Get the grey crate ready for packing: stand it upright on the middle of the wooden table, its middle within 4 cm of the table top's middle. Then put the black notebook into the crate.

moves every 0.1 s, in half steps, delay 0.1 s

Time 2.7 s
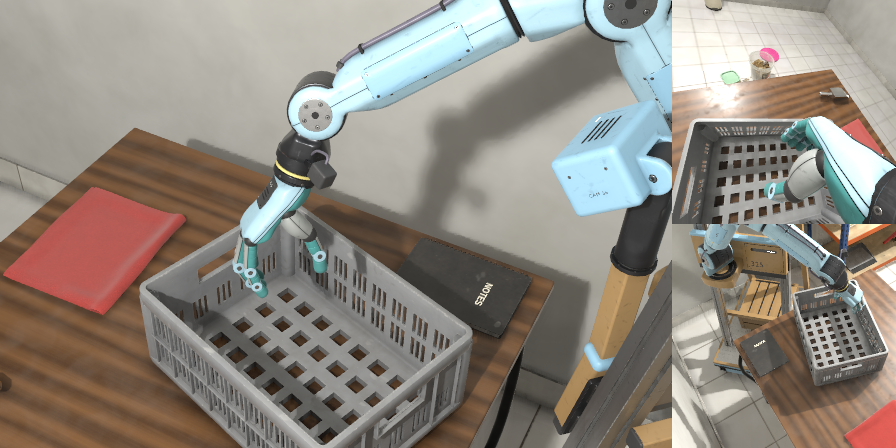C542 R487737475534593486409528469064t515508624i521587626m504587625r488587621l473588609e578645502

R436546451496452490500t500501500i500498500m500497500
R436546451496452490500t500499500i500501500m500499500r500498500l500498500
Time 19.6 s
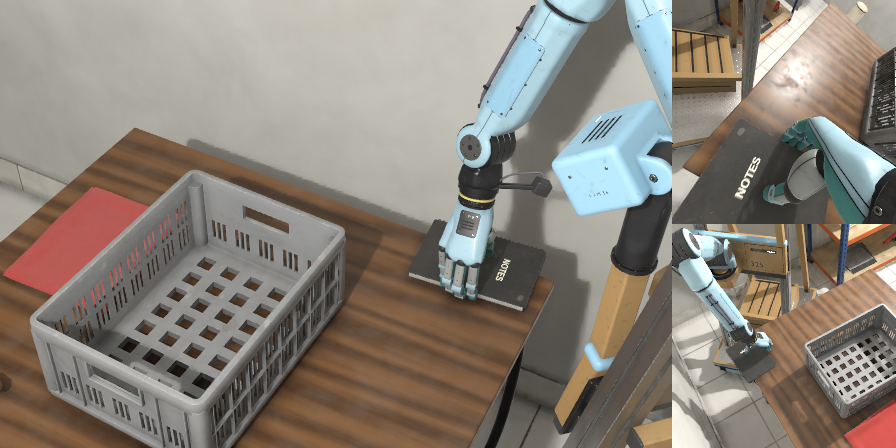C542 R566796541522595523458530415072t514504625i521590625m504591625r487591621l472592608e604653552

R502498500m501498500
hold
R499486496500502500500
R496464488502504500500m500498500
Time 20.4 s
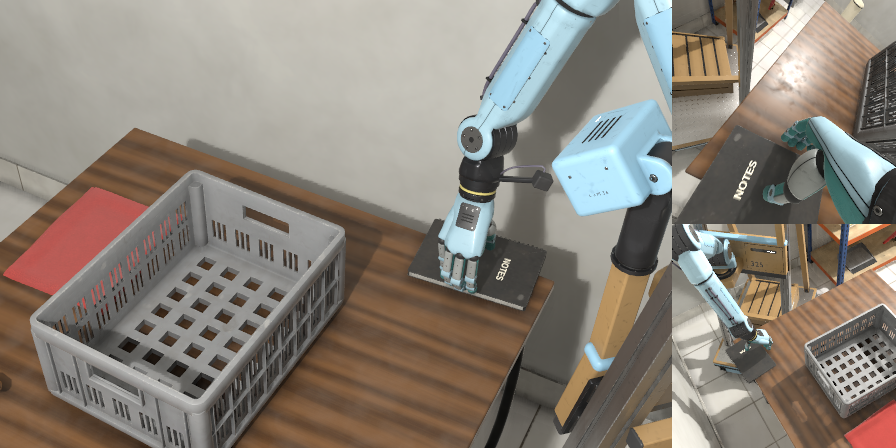C542 R566790540525594522448532421066t515507625i521588625m504589625r487590621l473588609e606648546

R505494519507550495500i500501500m500501500
R505494519507550495500m500501500
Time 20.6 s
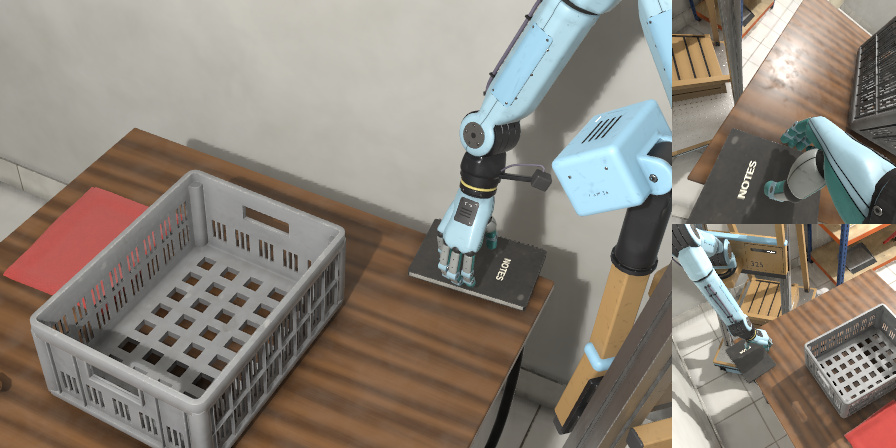C542 R566790541528594521441534427065t515508625i521588626m504589625r487590621l473588610e606646545

R505496519507550495500t500499500r500499500
R505496519507550495500
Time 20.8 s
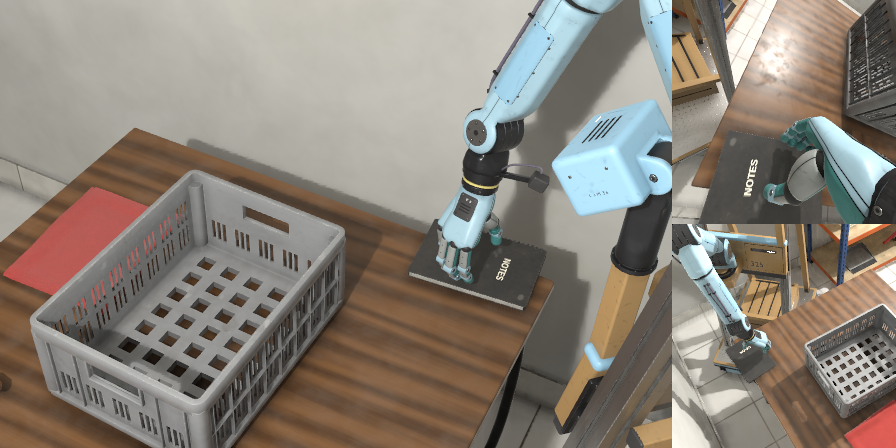C542 R567789543533593518432536437070t515504624i521588625m504589625r487590621l473588610e606646543

R505496519507550495500m500499500l499503499
R505494521507550493500
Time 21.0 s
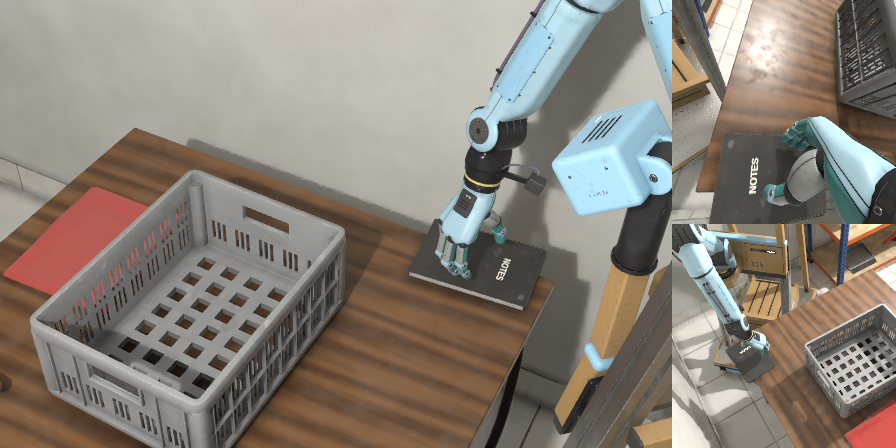C542 R567789545536592515424539447069t515505624i521588625m504589625r487590621l473588610e606645542

R505494519505550493500i500499500r500499500
R505496521505550491500
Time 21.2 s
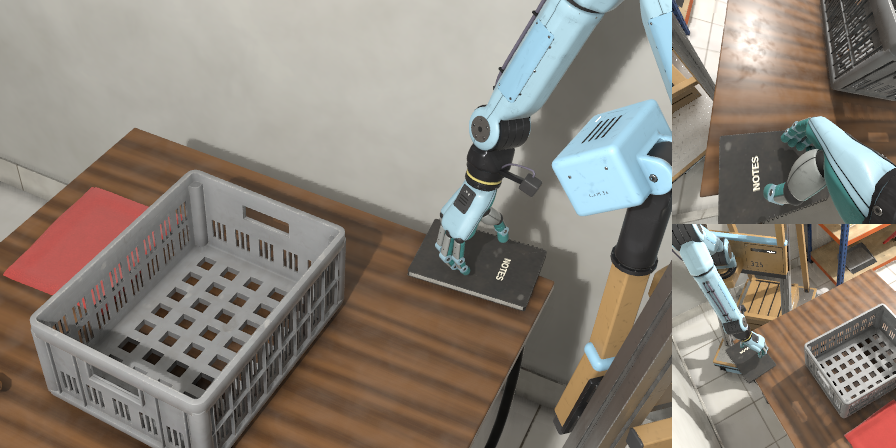C542 R568789546540591511418541459068t515505624i521588625m504589625r487589621l473588610e605644540

R505496521505550491500t500501500m500499500l499502499
R505496521505550491500
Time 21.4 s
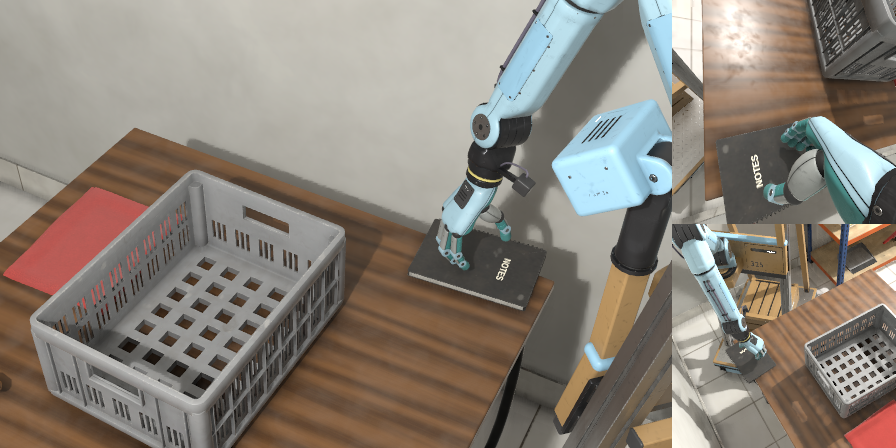C542 R568789548543590506414543472068t515505624i521588625m504589625r487589621l473588610e603644538

R505494521505550491500r500499500e475494468
R505494521503550491500e473496470
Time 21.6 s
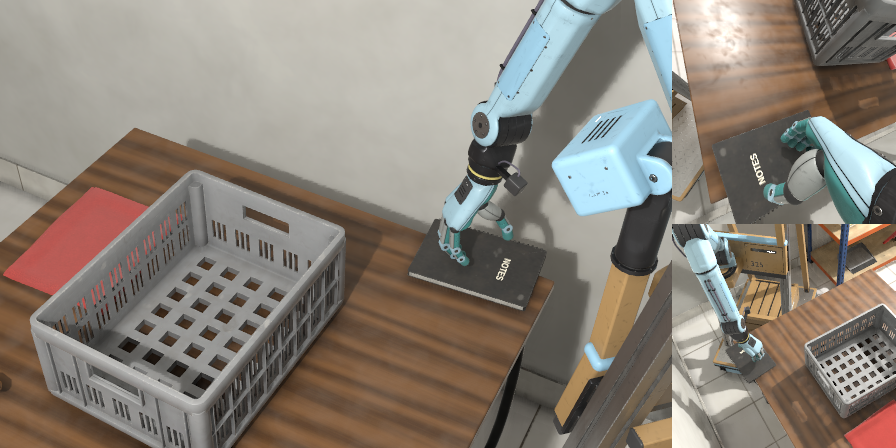C542 R569788549546589501412546484067t515506624i521588625m504588625r487589621l473587610e601643536

R505496521503550491500t500501500i500499500m500499500e473498470
R507496521501550492500e474500474
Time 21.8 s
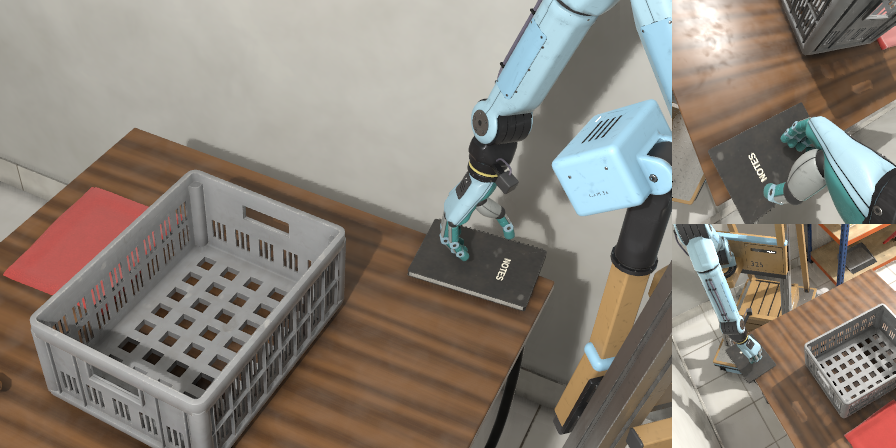C542 R569788551548588495412548497067t515506624i521588625m504588625r487588621l473586610e599643533

R507496521501548492500r500499500l499504499
R507496521501548492500
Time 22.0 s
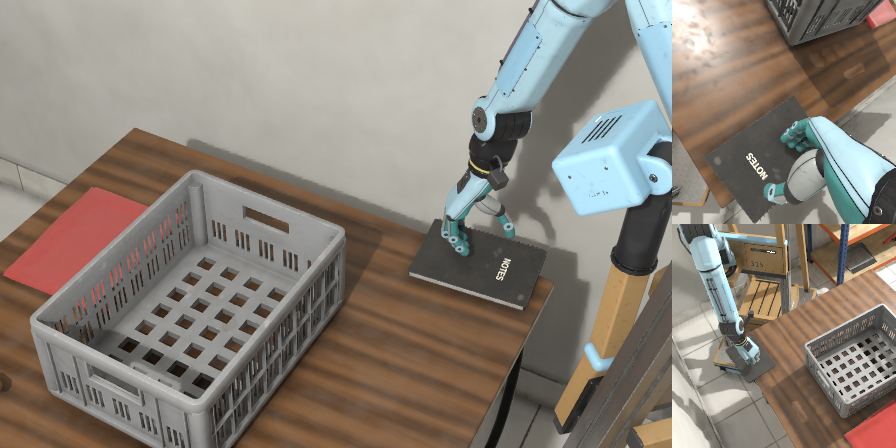C542 R570788552549587488414550509066t515506624i521587625m504587625r487588621l473586610e597643531

R508496523501550492500t500501500i500499500m500499500l499502499
R508496523498550490500l500501500
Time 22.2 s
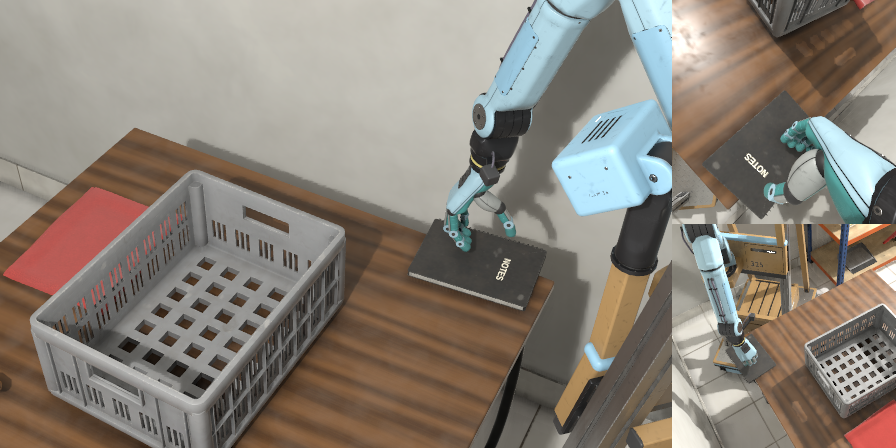C542 R570788554549585482417552521066t515506624i521587625m504587625r487587621l472590609e595643530

R508496523498550490500r500499500l500499500
R509496521496550490500
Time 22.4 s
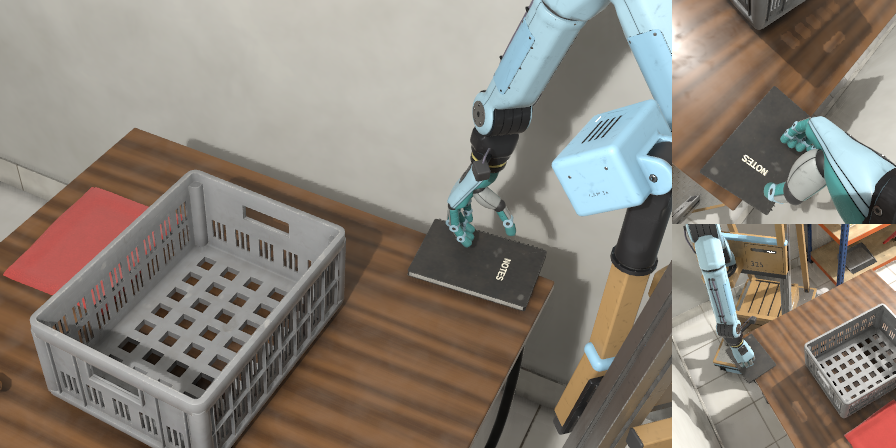C542 R571787556548584474422554532064t515507624i521586625m504586625r487587621l472589609e593644528

R509496521497550492500t500501500i500499500m500499500
R510496523497550492500l500499500
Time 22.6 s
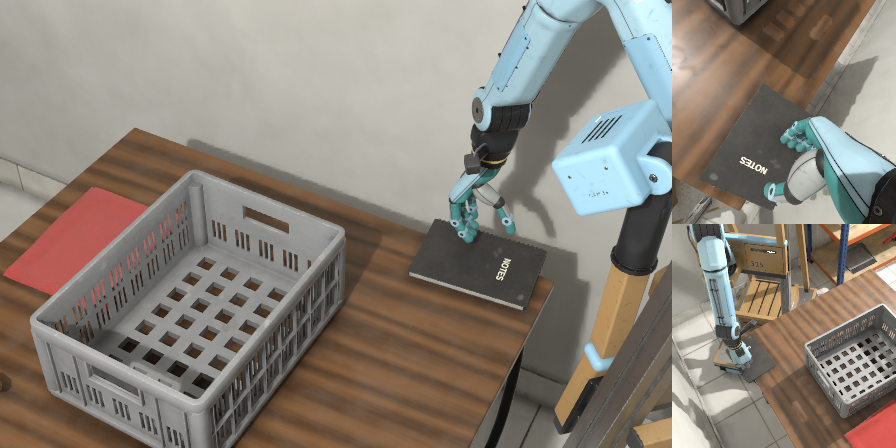C542 R571787557546583467429556542064t515507624i521586625m504586625r487587621l473588609e591645528

R510496523497550492500t500503500r500499500
R510496523497550492500t500501500
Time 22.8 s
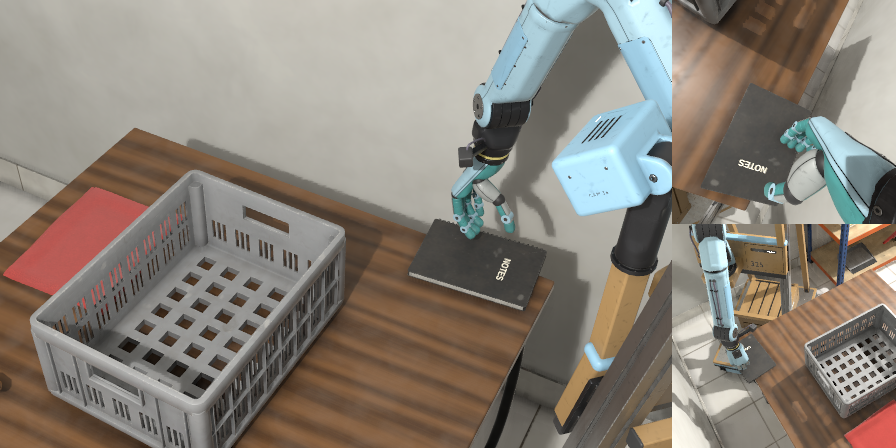C542 R572787559541581458438558553063t515508624i521585625m504586625r487586621l473588609e590645527

R511496520495550493500i500499500m500499500
R512496522495550493500
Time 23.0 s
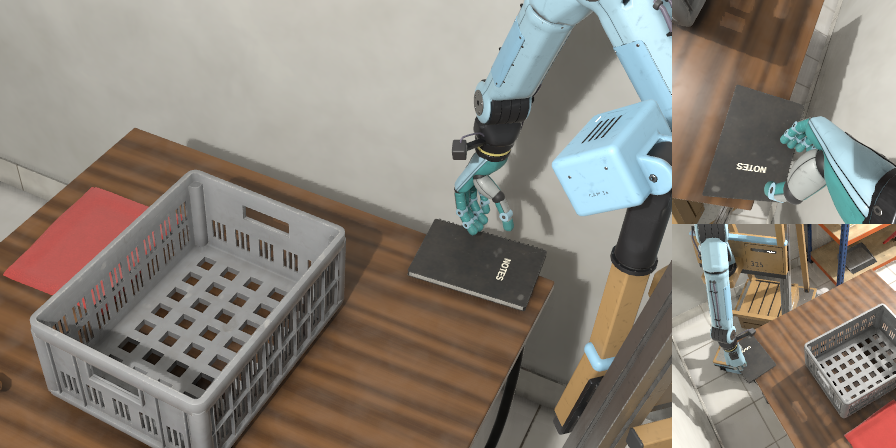C542 R572787560538580454445560558062t515509624i521585625m504586625r487586621l473588609e588646527

R511496520493550493500t500501500r500499500l500499500
R511496520493550495500e480514499
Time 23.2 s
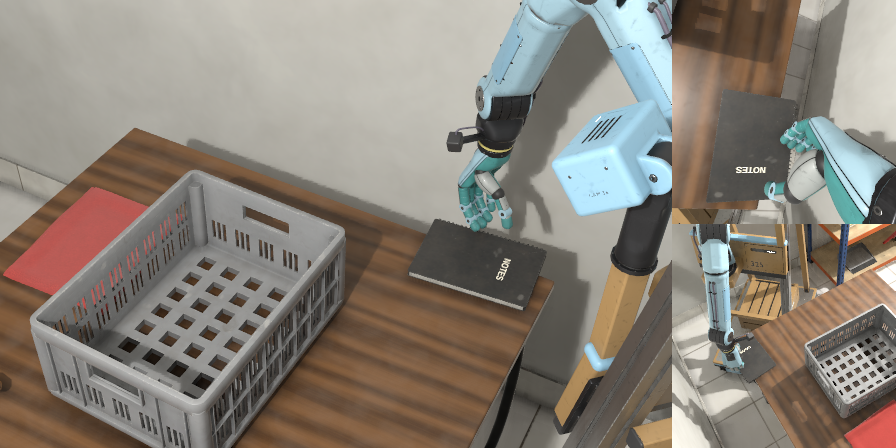C542 R573786562532579447455562564061t515509624i521585625m504585625r487586621l473588609e587647527

R512496522493550495500i500499500m500499500e482514503
R512496522493550495500
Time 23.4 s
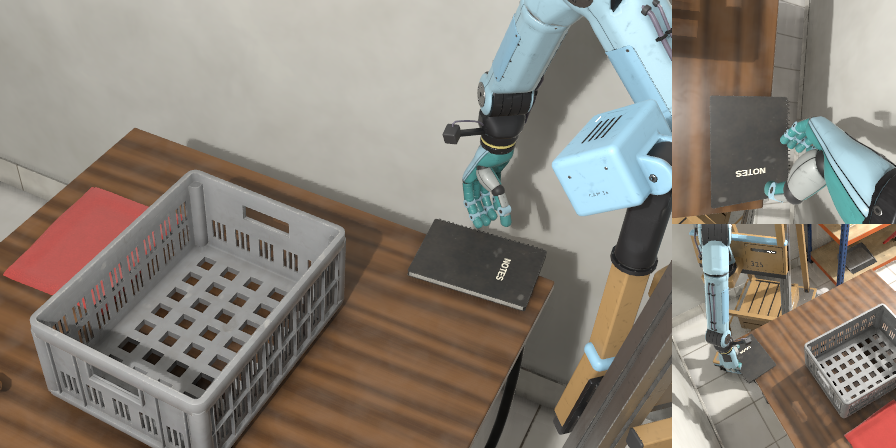C542 R574786564524577440468564570060t515509624i521585625m504585625r488585621l473587609e585648527

R511496520493550495500r500499500
R511496520493550497500
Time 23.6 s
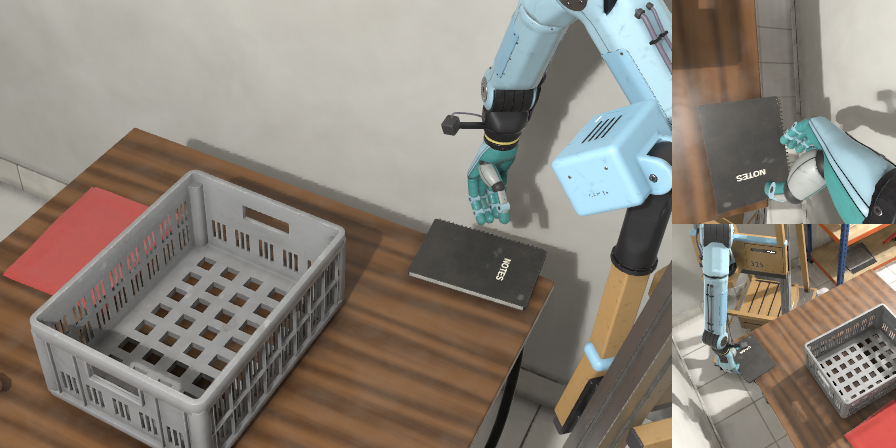C542 R574786566516575436479566572059t515510624i521584625m504584625r488585621l473587609e584649528

R511494519491550497500i500499500m500499500l500499500
R513496520491550497500
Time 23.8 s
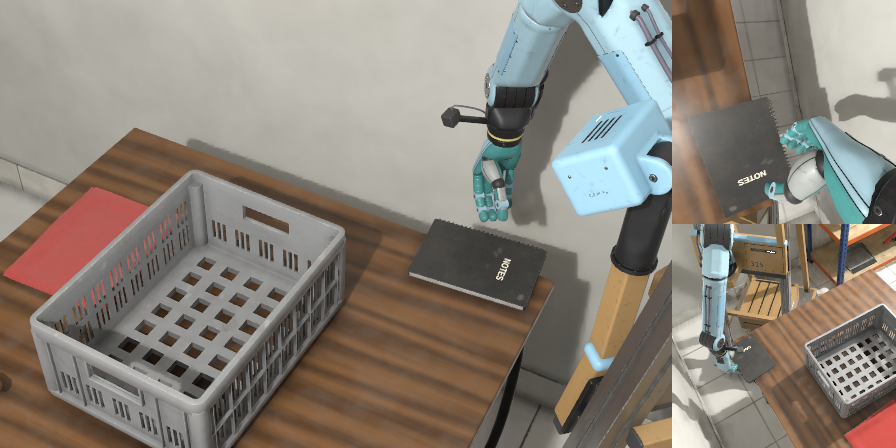C542 R575786567510574434487567573059t515510624i521584625m504584625r488584621l473587609e584650529

R513496518491550497500t500501500
R513496518492550499500
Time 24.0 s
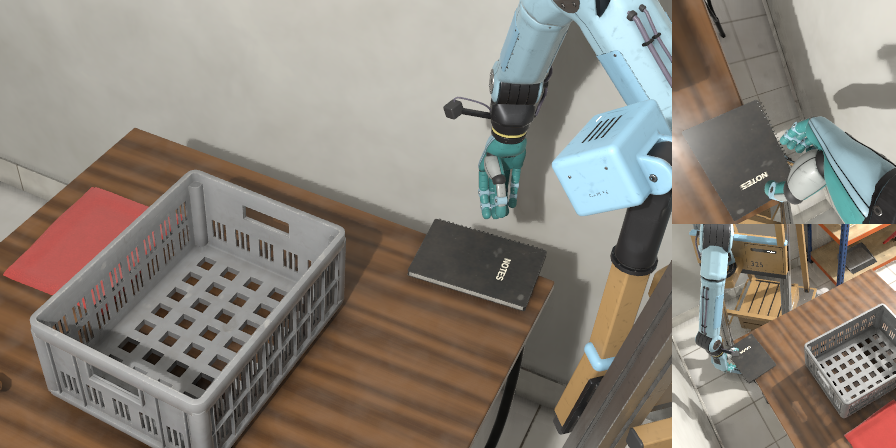C542 R575785568501572431497569572059t515510624i521583625m504583625r488584621l473586609e584651530

R513496518492550499500i500499500m500499500r500499500
R513496518492550501500
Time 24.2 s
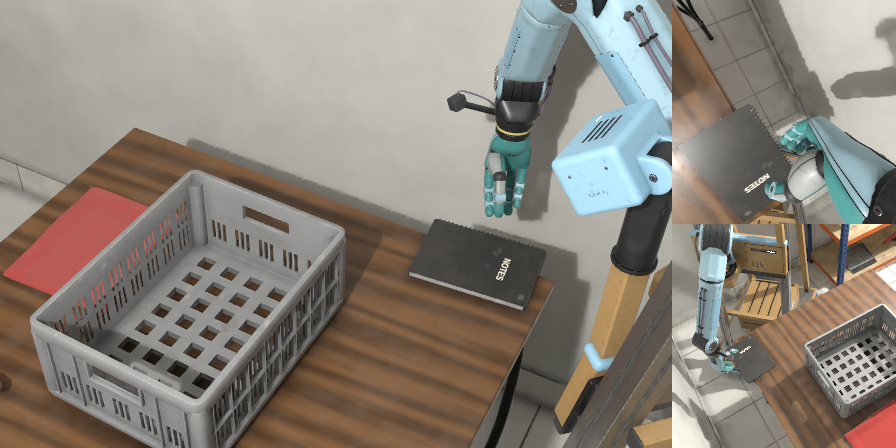C542 R576785570491571430508571570058t515510624i521583625m504583626r488584621l473586609e584651531

R513514518486544502500e497522535
R515544520479536505500e496548567
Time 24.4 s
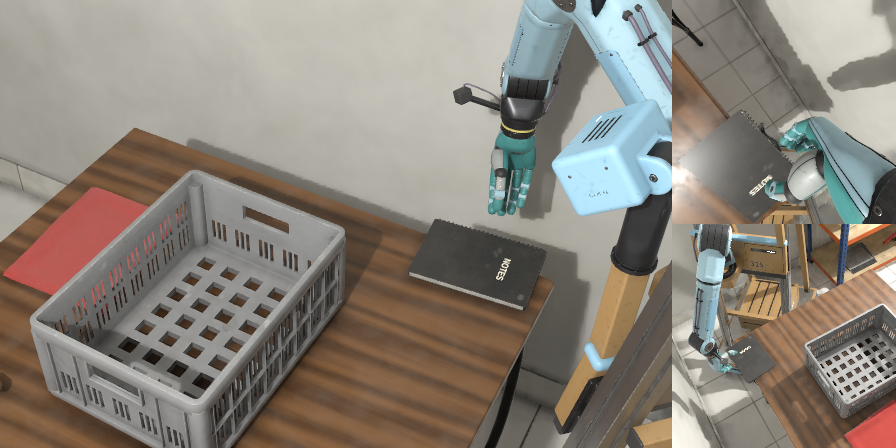C542 R576785571481569430517572567057t515510624i521582625m504583626r488583621l473586609e585652533

R513568520473526508500e494570590
R511576517473516510500e499578595
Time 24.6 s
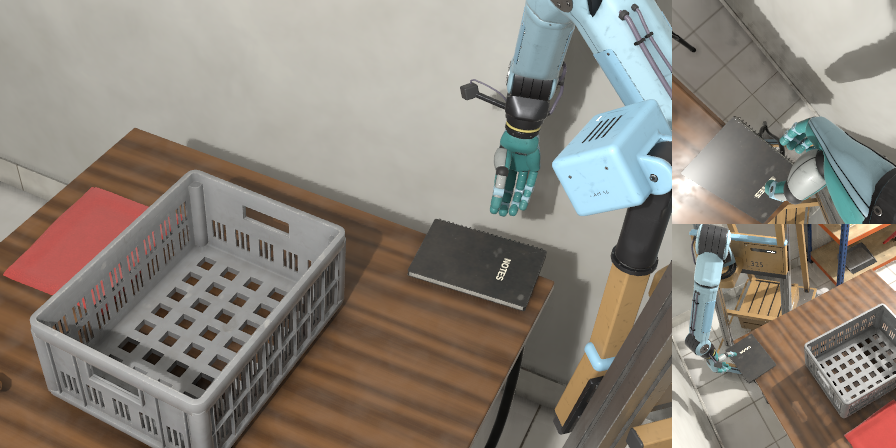C542 R577790573472563427523578558057t515510624i521582625m504583626r488583621l473586609e584657540

R506560509479506509500
R503536506
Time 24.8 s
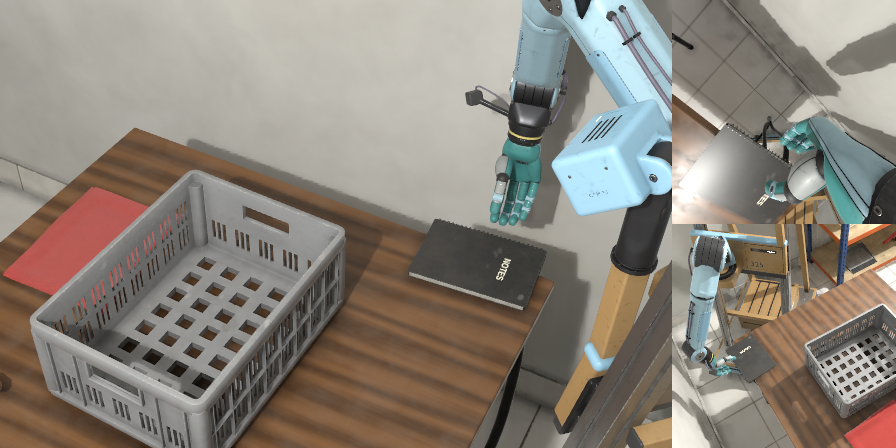C542 R578796574468557424522582552057t515510624i521582625m504583626r488583621l473586609e584663547

hold
hold
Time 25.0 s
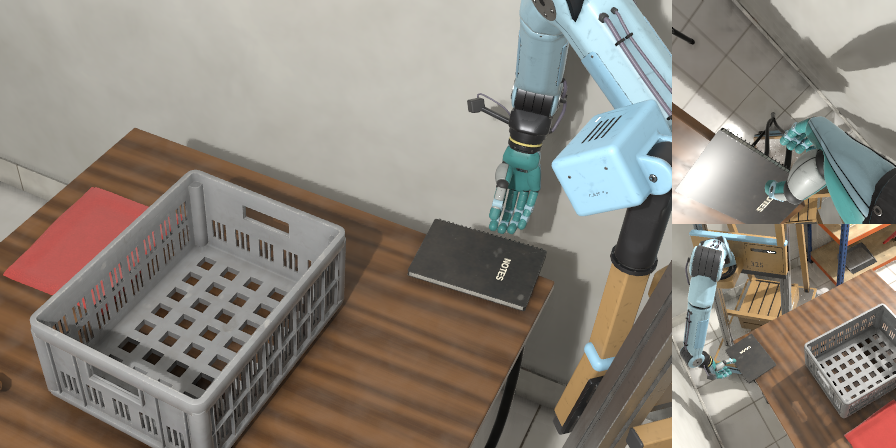C542 R578797575468555423521584550057t515510624i521582625m504583626r488583621l473586609e584665549

R502500498
hold
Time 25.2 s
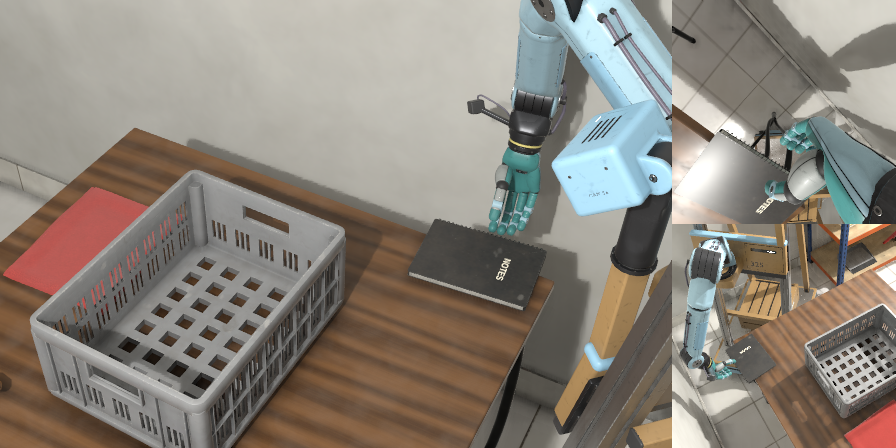C542 R578798575468555423521584550057t515510624i521582625m504583626r488583621l473586609e584665549

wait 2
R499506494492502503500t500501500m500499500r500499500l500499500
R496514488483502507500t500502500i500498500m500498500r500498500l500498500
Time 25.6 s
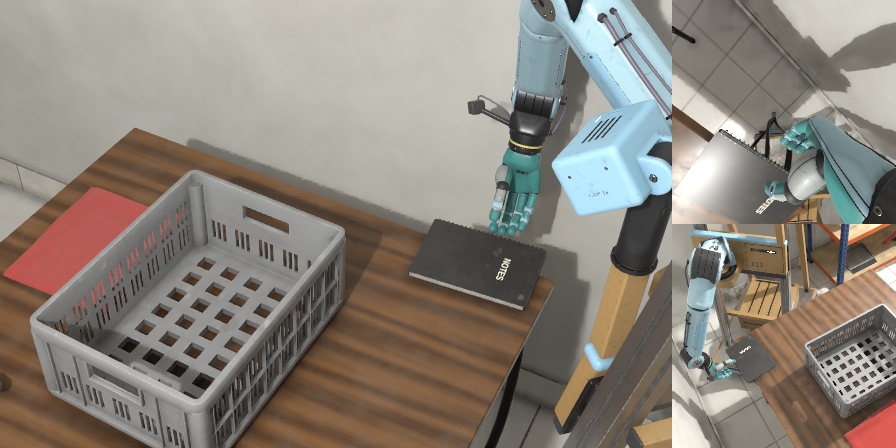C542 R578798575467554423521584550057t515510624i521582625m504582626r488583621l473585609e584666549

R493524479472502513500t500503500i500499500m500499500r500497500l500497500
R489526469464500516500t500511499i500495499m500497499r500495500l499495500
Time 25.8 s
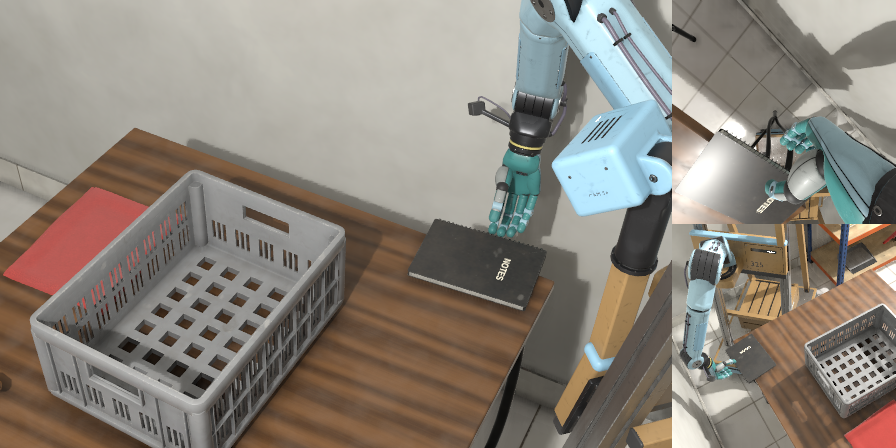C542 R577799574466550420520587546055t515511624i521582625m504581626r488582621l473584609e585669553

R485522458460500518500t500503500i500498500m500497500r500498500l499498500
R482514450460500518500t499504500i500495500m500495500r500496500l500496500
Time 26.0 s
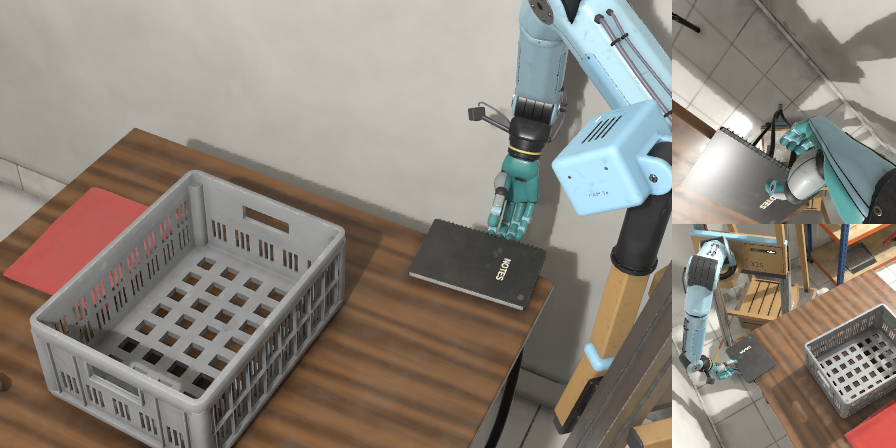C542 R576801570464537415515593534046t516518624i521579625m504580625r488579621l472581609e586673558

R480508452466500515500t500502500i500499500m500499500
R484504460472500513500t500512498i500493499m500498499
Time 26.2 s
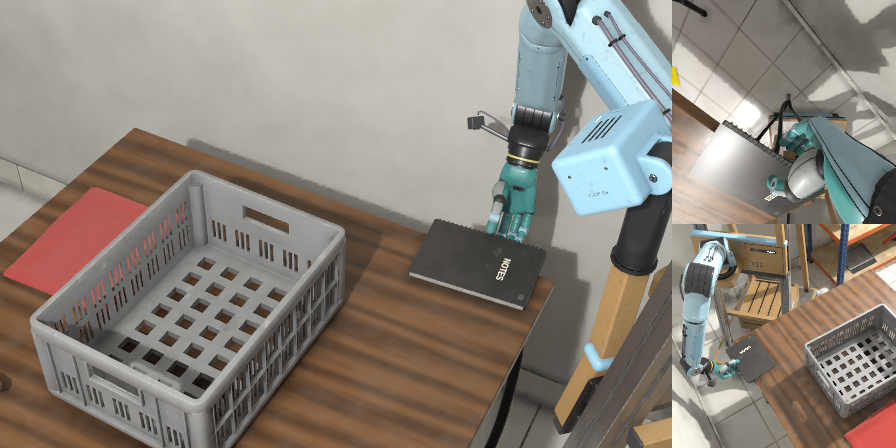C542 R574802566462526411510597524044t515518624i521577625m504577625r488577621l473579609e587677561

R490502475t500501500i500498500m500498500l500499500
R496500485t500505500i500496500m500497500
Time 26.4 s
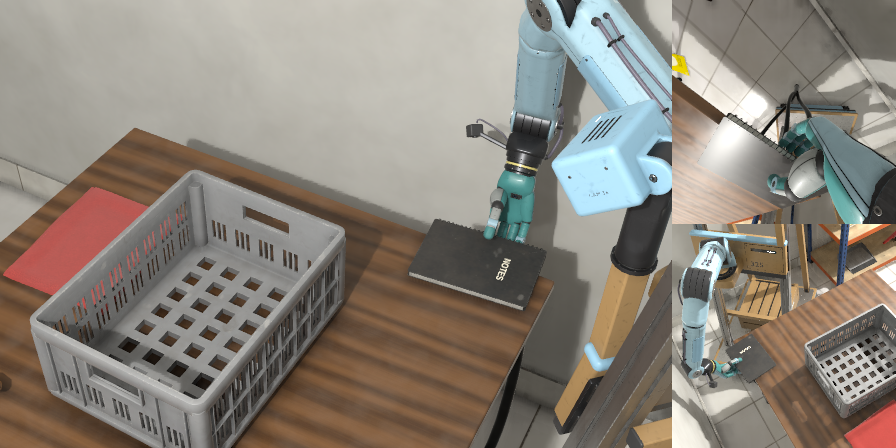C542 R573802563461519410508598518036t515524623i521574625m504577625r488577621l473578609e587679563

R499498494496500503500t500494502i500502501m500499501
Rt500499501i501500500m500499500r500499500l500499500
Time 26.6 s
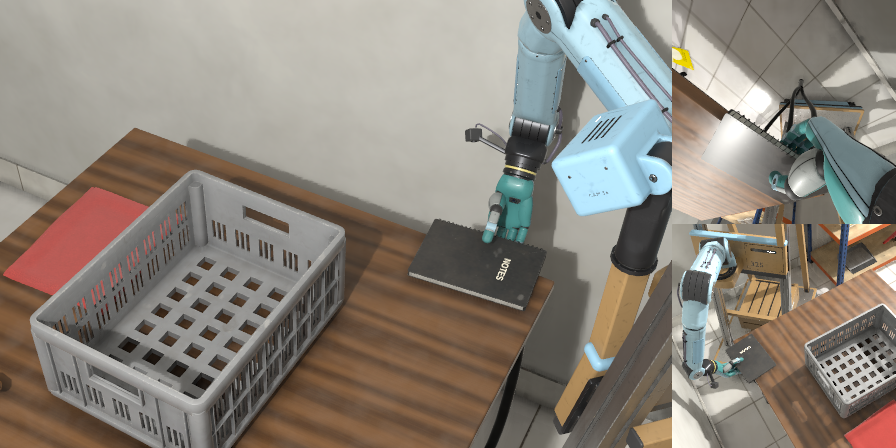C542 R573802563461518410507598517037t515523624i521574625m504575625r488577621l473578609e587679563

Rt500502500i500497500m500496500r500495500l500495500
Rt500505500i500495500m500495500
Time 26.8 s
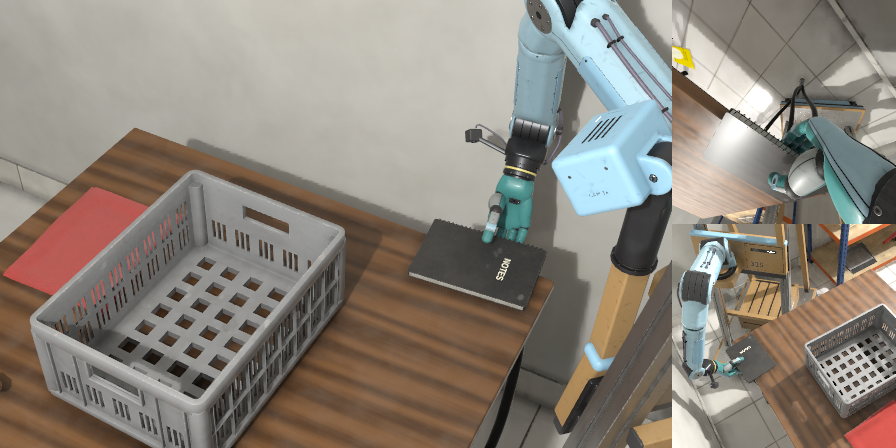C542 R573802563461517409507598516039t515520625i521574625m504575625r488576621l473578609e588679564

Rt500505500m500495500r500496500l500495500
Rt500504500i500496500m500495500r500496500l500495500
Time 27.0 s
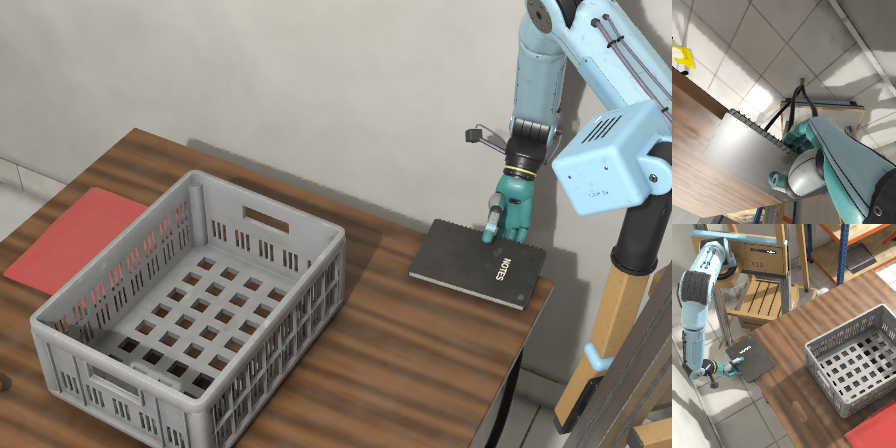C542 R573802563461517409507598516032t515524624i521571625m504571625r488572621l473574609e588679564

Rt500504500i500495500m500495500r500496500l500495500
Rt500504500i500495500m500495500r500496500l500495500
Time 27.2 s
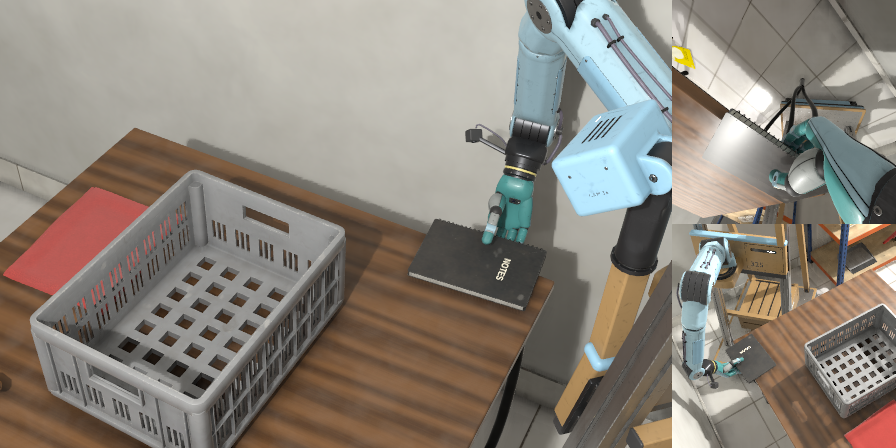C542 R573802563461517409507598516027t515526624i521569625m504569625r488570621l473571609e588679564

Rt500504500i500495500m500495500r500496500l500495500
Rt500504500i500495500m500495500r500496500l500495500
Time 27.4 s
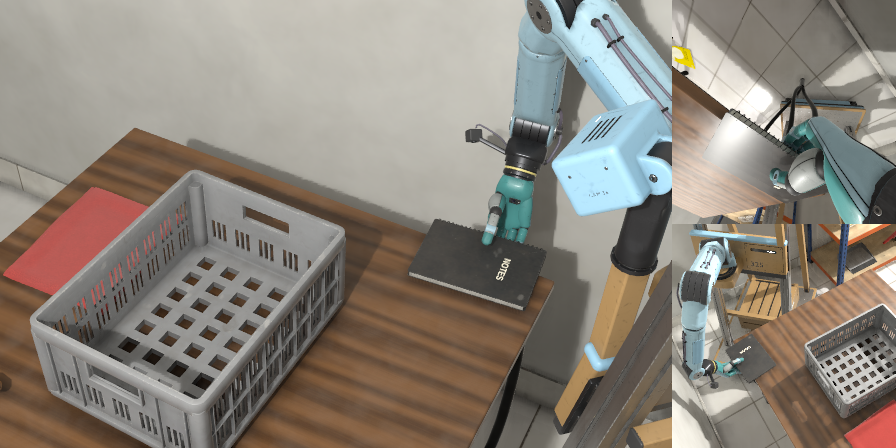C542 R573802563461517409507598516022t515529625i521565625m504565625r488568621l473568609e588679564

Rt500504500i500495500m500495500r500496500l500495500
Rt500504500i500495500m500495500r500496500l500495500
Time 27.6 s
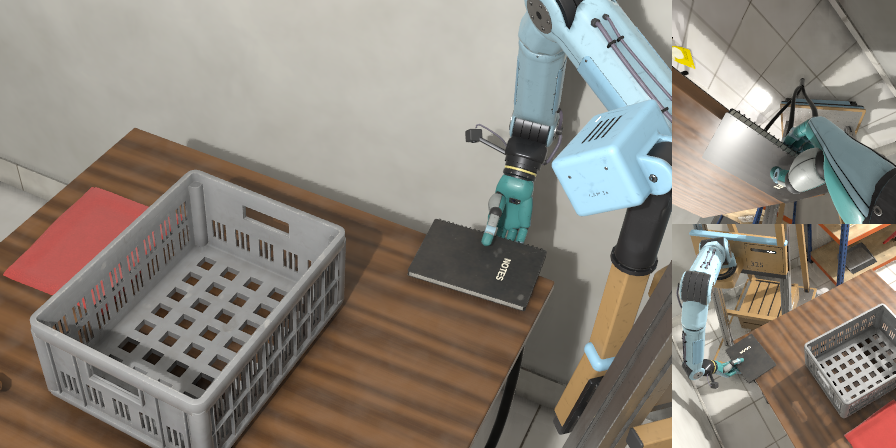C542 R573802563461517409507598516015t515532625i521562625m504562625r488565621l473564609e588679564

Rt500504500i500495500m500495500r500496500l500495500
Rt499505500i500495500m500495500r500496500l500495500
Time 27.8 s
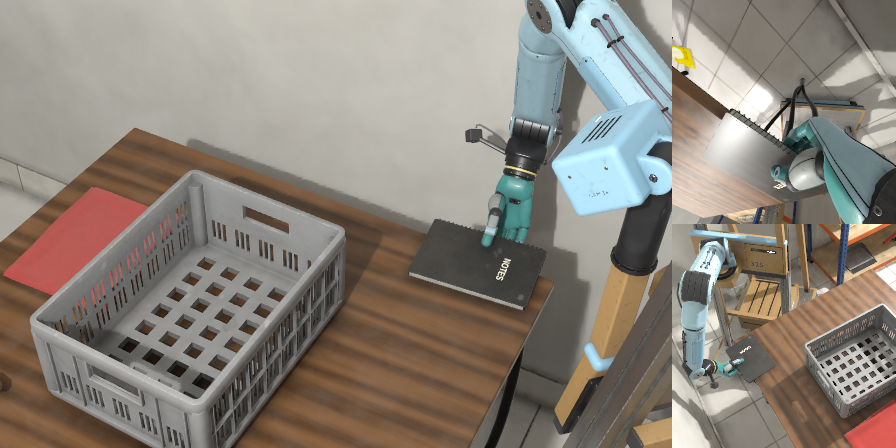C542 R573802563461517409507598516011t516533625i521560626m504560626r488562621l473562609e588679564

Rt500506498i500496499m500498499r500495500l500499500
Rt502520492i500490496m500495497r500493500l500498499
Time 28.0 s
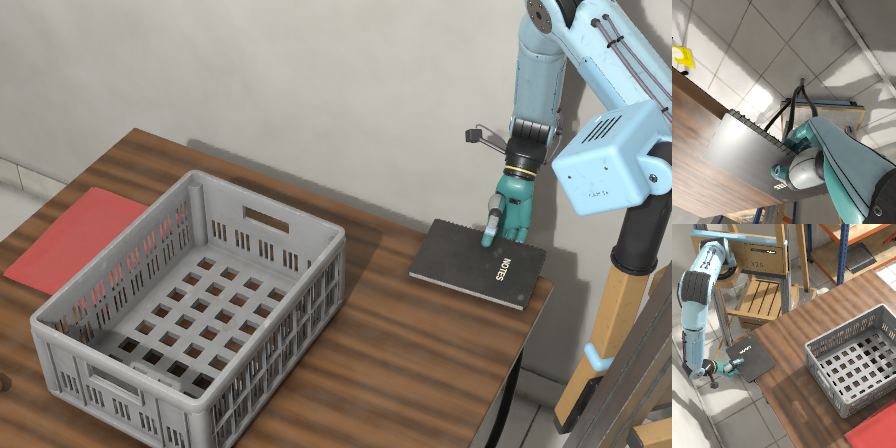C542 R573802563461517409507598516010t515533625i521558626m504558626r488560621l472560610e588679564

Rt504533484i499484492m500492495l501497499
R502494498t505536481i499481491m500490495r500495498
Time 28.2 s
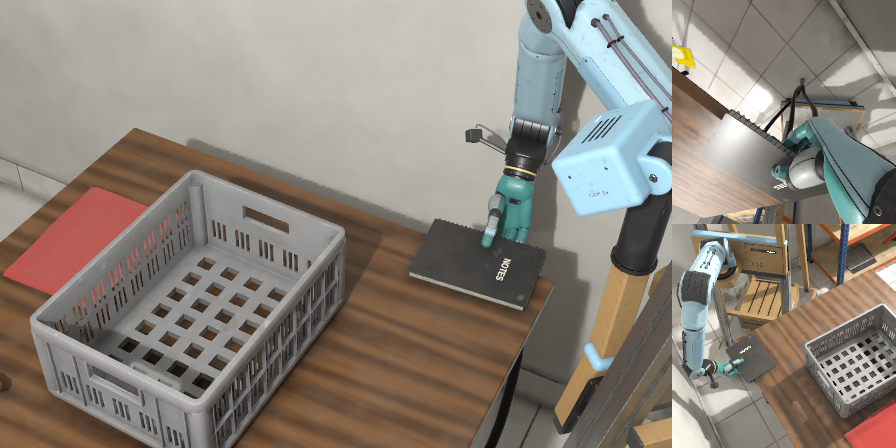C542 R573802563461517409506598516008t516535624i521558625m504558625r487559622l473560609e588679564

R502484498m500490495r501493497l501498500
R499468496t504535482
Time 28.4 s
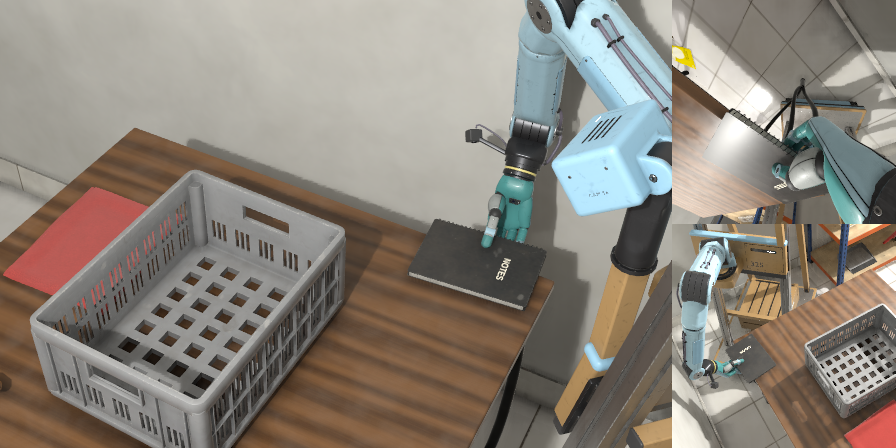C542 R573802563461517409506599516007t516536624i522558625m504558625r487558622l473560609e588679564

R499448492i498480491l500497499e500460472
R494432487
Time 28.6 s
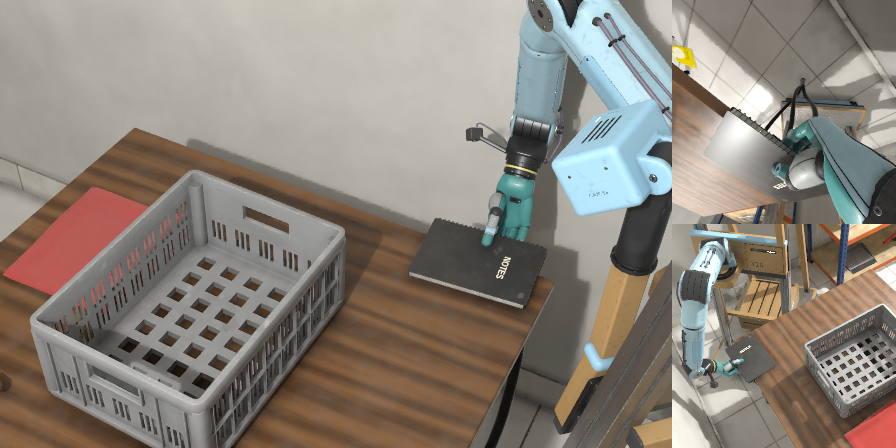C542 R573800563461517409506598516007t516536624i523558625m503558625r488558622l473559609e588676562

R489428471
R483432456
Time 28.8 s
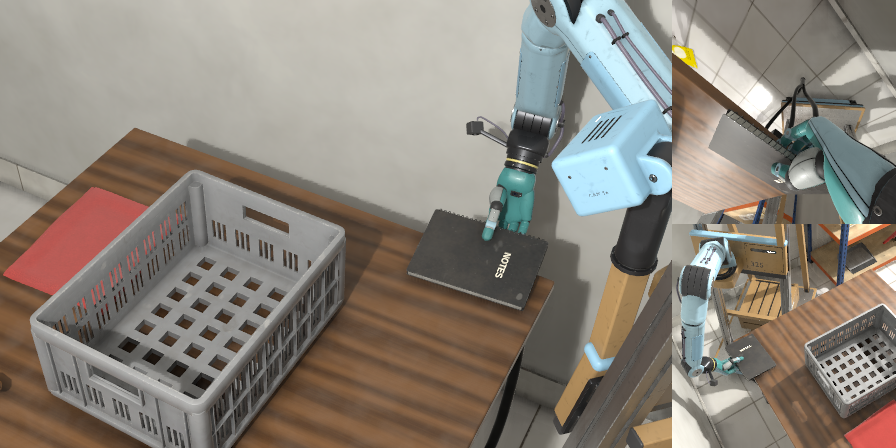C542 R572794562461518410507598516007t517534624i530555624m503557624r488557622l473558609e588672558

R480446450
R480462452
